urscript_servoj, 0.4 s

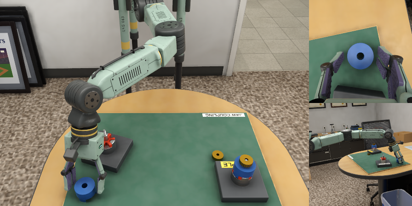R joints -23 95 94 60 -85 -71 148, 968 -92 45, 37 -4 -93, -13 -99 0, 74. Torso joints 561. Base. Camera 1368 136 674, -76 -8 -64, -9 100 -1
servoj([-0.4011, 1.6623, 1.6381, 1.0537, -1.4840, -1.2358, 2.5839])
rq_move(99)
set_torso([0.561])
set_base([0.000, 0.000, 0.0000])

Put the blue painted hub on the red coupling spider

servoj([-0.4017, 1.6656, 1.6435, 1.0557, -1.4875, -1.2313, 2.5816])
rq_move(164)
